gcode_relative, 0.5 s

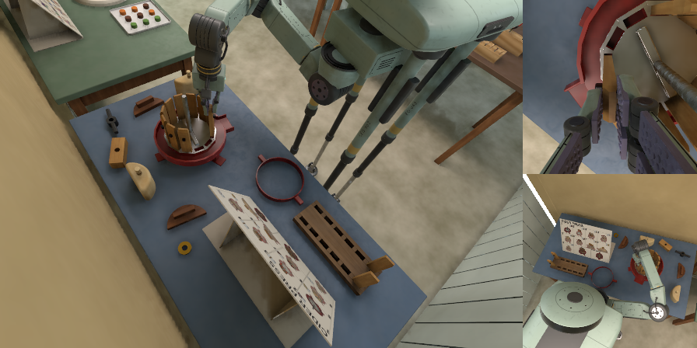R 600 -105 218, 1 -3 -100, 87 -49 3, 11. Base. Camera 804 453 840, -33 -39 -86, -87 47 12

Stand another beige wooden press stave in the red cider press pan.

G91 G1 X-0.4 Y0.0 Z-12.4 A0.0 B0.0 C0.0 S0.2
